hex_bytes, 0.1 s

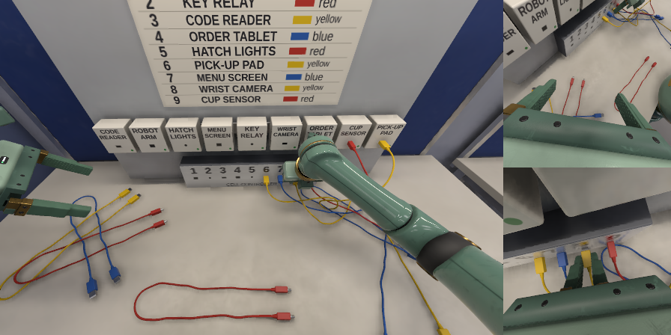R 140 441 400, -1 87 49, 100 0 2, 16. L -334 287 237, 55 77 32, 50 0 -87, 110. Base. Head -3 44. Camera 503, 0 70 72, 100 0 0

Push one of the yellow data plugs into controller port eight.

81380180A800800800FFE800800800800800800000800800800800800
